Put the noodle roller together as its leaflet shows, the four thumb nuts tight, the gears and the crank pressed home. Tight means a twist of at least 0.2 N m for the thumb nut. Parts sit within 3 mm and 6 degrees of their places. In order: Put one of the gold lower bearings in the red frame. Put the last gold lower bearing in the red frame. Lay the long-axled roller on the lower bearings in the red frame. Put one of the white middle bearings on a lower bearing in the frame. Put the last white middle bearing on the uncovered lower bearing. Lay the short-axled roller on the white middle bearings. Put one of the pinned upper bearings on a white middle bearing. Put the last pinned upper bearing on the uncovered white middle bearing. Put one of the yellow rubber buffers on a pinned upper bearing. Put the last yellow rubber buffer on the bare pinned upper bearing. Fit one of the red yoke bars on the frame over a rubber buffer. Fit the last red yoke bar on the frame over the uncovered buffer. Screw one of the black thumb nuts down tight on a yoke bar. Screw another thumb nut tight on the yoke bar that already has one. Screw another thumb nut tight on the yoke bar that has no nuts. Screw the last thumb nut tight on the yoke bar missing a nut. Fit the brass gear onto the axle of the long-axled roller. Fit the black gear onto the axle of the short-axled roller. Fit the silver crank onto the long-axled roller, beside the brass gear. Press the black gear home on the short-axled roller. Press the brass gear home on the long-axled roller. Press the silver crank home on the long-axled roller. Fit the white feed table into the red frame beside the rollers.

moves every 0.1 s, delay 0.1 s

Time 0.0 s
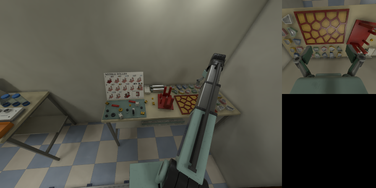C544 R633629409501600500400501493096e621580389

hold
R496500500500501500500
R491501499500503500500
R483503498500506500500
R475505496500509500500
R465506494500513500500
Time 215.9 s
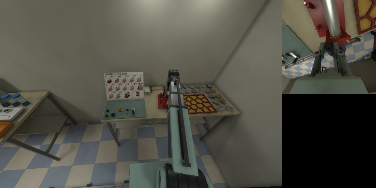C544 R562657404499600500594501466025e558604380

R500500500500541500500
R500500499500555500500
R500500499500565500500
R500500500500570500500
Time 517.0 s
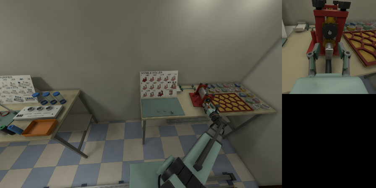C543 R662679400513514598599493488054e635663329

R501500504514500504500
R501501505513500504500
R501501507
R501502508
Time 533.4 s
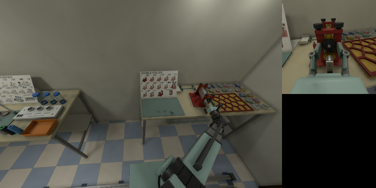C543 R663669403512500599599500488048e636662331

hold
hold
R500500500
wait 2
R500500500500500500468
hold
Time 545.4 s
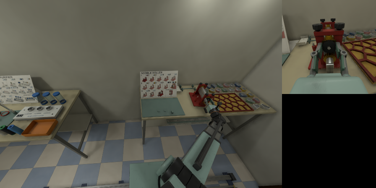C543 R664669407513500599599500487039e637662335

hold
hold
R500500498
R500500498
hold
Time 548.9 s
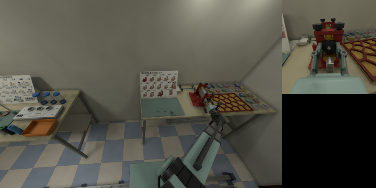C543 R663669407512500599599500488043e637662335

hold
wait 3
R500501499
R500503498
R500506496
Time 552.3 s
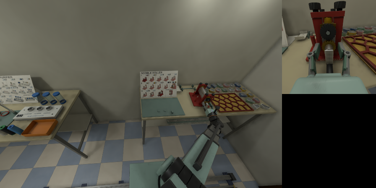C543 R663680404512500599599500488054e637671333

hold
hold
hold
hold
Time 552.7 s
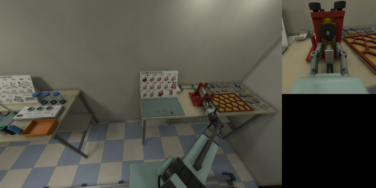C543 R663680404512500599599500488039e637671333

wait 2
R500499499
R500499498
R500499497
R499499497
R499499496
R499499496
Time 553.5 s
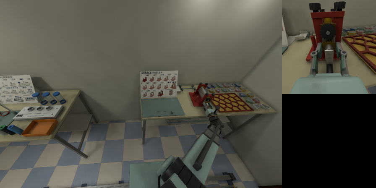C543 R663680404512500599599500488039e637671333

hold
hold
hold
hold
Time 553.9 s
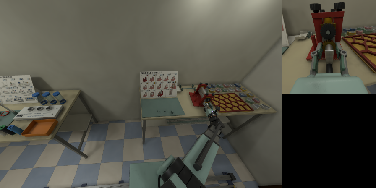C543 R663679403512500599599500488039e637671332

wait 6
R500500500
R500500502
R500500503
R501500505
R501500505
R501500505
R501500504
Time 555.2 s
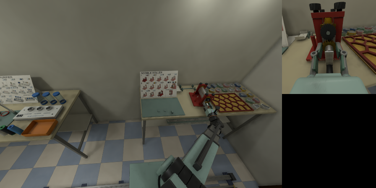C543 R663680404512500599599500488039e637671333

hold
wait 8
R500500501
R501500502
hold
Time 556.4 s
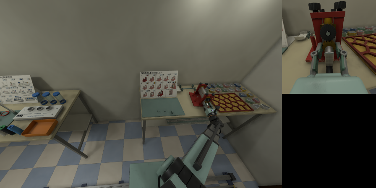C543 R664680405512500599599500488039e637671334

R501500502
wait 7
R500500502
hold
R500500503
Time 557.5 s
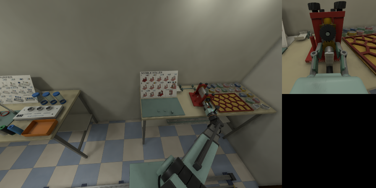C543 R664680406512500599599500488039e638671334

R500499503
R500500503
hold
hold
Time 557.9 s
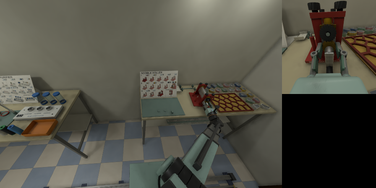C543 R664679406512500599599500488039e638671335

hold
hold
hold
hold
hold
hold
R500500502
hold
R500500503
hold
R500499504
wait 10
R501499505
R501499506
hold
R501499507
R501499508
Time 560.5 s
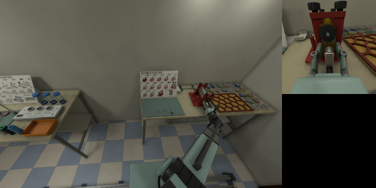C543 R664679407512500599599500488039e638671335

hold
R501500508
hold
hold
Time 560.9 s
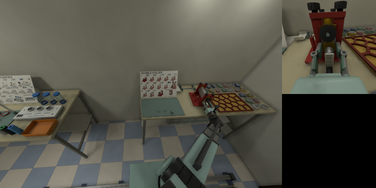C543 R664679407512500599599499488039e638671336

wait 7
R500500506
R500501505
R500501504
R500500503
R500500502
R500500501
R499501499
R499501498
R499501497
hold
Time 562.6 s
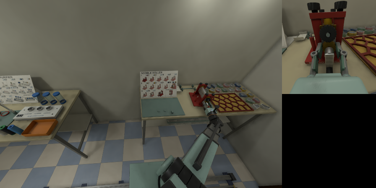C543 R664679407512500599599500488039e638671335

R499501496
hold
R500500496
R500500497
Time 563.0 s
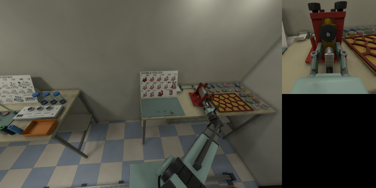C543 R664679406512500599599500488039e637671335

hold
hold
hold
hold
hold
hold
R500500498
R499500497
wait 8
R500500498500500499500
R500500498500500497500
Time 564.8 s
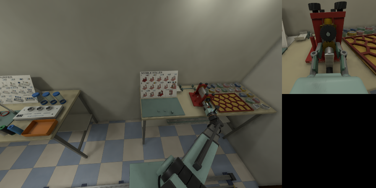C543 R664679406512500599599499488039e637671334

R500500498500500496500
R500500499500500496500
R500500500500500496500
R500500500500500496500
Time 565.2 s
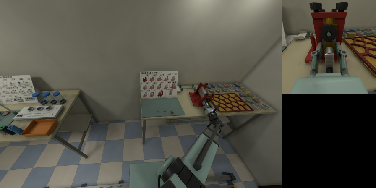C543 R664679406512499599599496488039e637671334

hold
hold
R500500500500500499500
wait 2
R500500500500500500515
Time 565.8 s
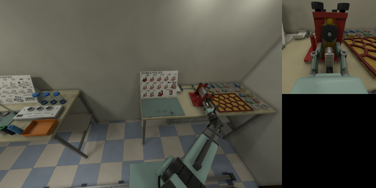C543 R663679406512499599599493488039e637671335

R500500500500500500511
hold
hold
hold
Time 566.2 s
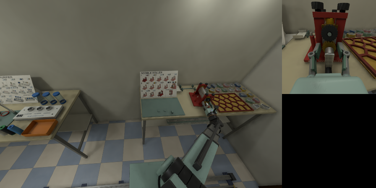C543 R663679406512499599599493488050e637671335

hold
hold
R500500498
R500500497500500501500
R500500495500500502500
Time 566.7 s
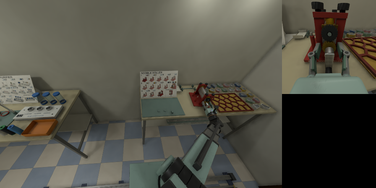C543 R663679406512499599599493488050e637671334

R499501494500499503500
R499501491501499504500
R498501490501500505496
R498501489
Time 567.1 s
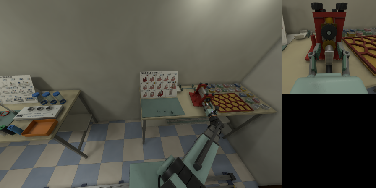C543 R663680403511499599599497489050e637671332

R498501490500500503492
R499501491
R499501492
R500500494
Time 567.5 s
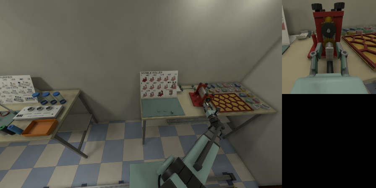C543 R663680400511500599599499489042e636671329

hold
hold
R500500499500500500503
hold
hold
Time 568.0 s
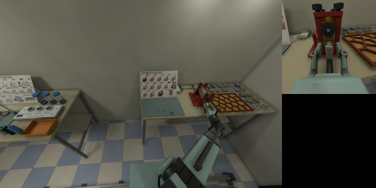C543 R663680399511500599599499489042e636671329

R500500500500500500496
hold
hold
hold
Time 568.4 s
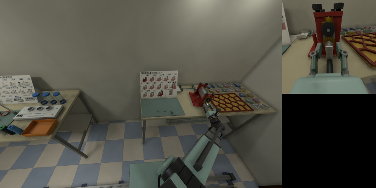C543 R663680399511500599599499489040e636671328

hold
R501500501
hold
R501499502
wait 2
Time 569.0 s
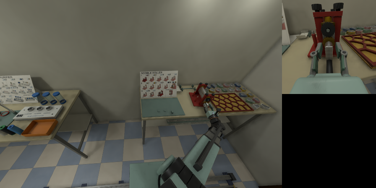C543 R663680399511500599599499489040e637671329

R500500500
hold
hold
R500500500500500500470
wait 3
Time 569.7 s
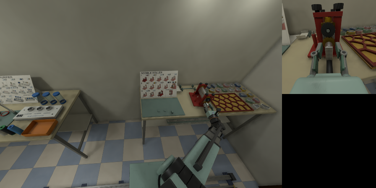C543 R663680400511500599599499489032e637671329

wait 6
R500500499
R500500499499500500500
R500500498498500500500
R500499498496501500500
R500499497495501500500
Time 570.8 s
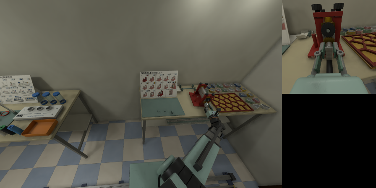C543 R663680399511500599599499489023e637671329

R500499498495501499500
R500499499496500499500
R501499501497500499500
R501500503498500500500
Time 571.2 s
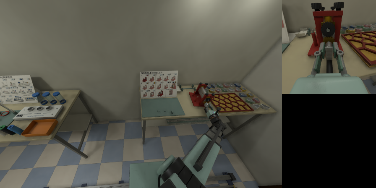C543 R663679399512506599599498488023e636668328

R501500505
R500500506
R500500506
R501500505
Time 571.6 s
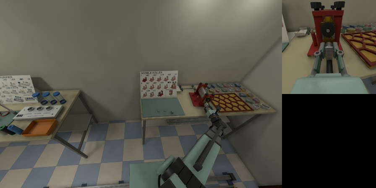C543 R663680400512507599599498488023e636667329

R501499505
R501499505
R501499505
R500500504
